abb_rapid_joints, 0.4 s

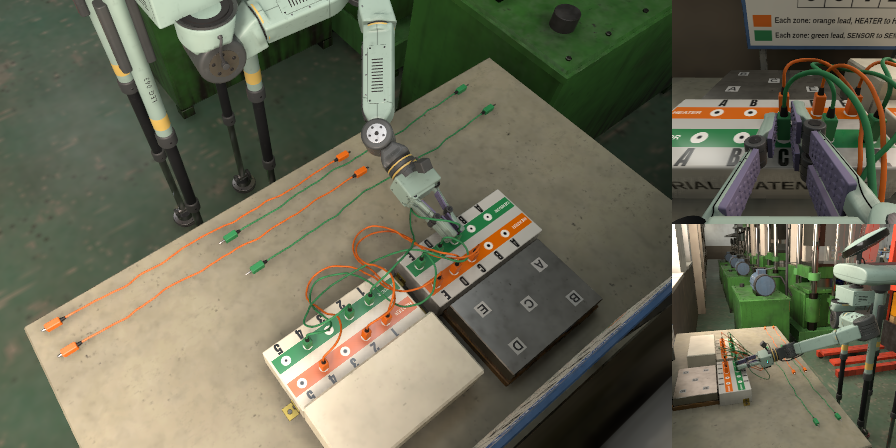R joints -83 103 111 123 12 -37 66, 823 177 87, 98 0 -21, 0 -100 0, 13. Torso joints 619. Base. Camera 1114 -344 1009, -41 32 -86, 60 80 1
MoveAbsJ [-83.4,103.1,110.6,123.0,12.0,-37.3,65.7], vmax, fine, tool0;
g_MoveTo 13.1;
Set_torso [619.4];
Set_base [0.0,0.0,0.0];

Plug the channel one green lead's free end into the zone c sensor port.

MoveAbsJ [-83.5,102.6,110.6,123.0,12.7,-37.5,65.7], vmax, fine, tool0;
g_MoveTo 28.1;
